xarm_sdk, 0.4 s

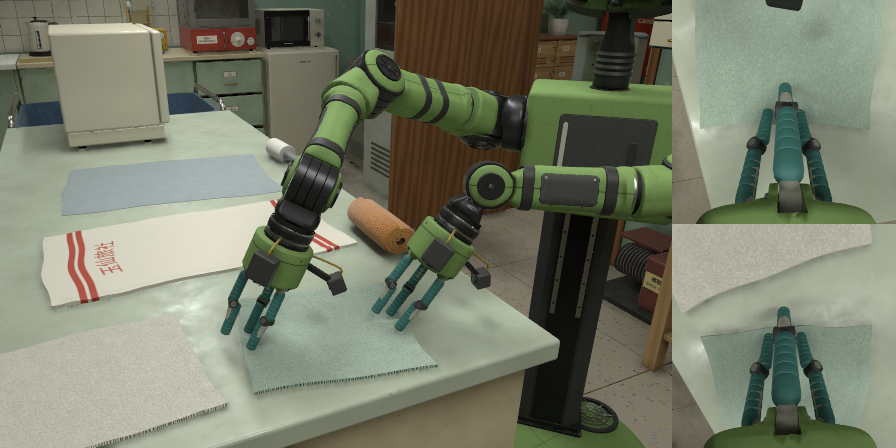R 626 -454 22, 24 -36 -90, -48 -85 21, 34. L 509 -273 24, 32 -48 -82, -50 -82 29, 34. Camera 1226 -96 466, -87 -32 -38, -35 94 0
right.set_servo_cartesian([626.1, -453.6, 22.1, 166.8, -21.9, -24.6])
right.set_gripper_position(286)
left.set_servo_cartesian([509.4, -273.3, 23.8, 160.6, -29.9, -21.5])
left.set_gripper_position(282)

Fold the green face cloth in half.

right.set_servo_cartesian([624.0, -450.5, 16.8, 166.8, -21.8, -24.6])
right.set_gripper_position(119)
left.set_servo_cartesian([508.6, -271.1, 18.3, 161.0, -29.7, -21.3])
left.set_gripper_position(114)
